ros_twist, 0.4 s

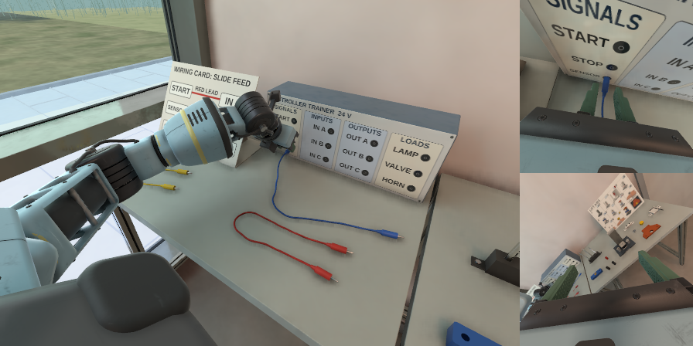R 191 -402 412, 91 4 -42, -15 -89 -42, 110. L 691 450 59, 69 11 -71, 16 -99 1, 28. Base. Head 45 36. Camera 194 62 424, 57 57 -59, 70 -71 0

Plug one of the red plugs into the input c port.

right_twist: {linear: {x: 0.000, y: 0.000, z: 0.000}, angular: {x: 0.00, y: 0.00, z: 0.00}}
right_gripper: {position: 0.110}
left_twist: {linear: {x: -0.159, y: -0.089, z: 0.114}, angular: {x: 0.01, y: 0.03, z: -0.69}}
left_gripper: {position: 0.028}
cmd_vel: {linear: {x: 0.000, y: 0.000}, angular: {z: 0.000}}
head: {pan: 0.00, tilt: 0.00}
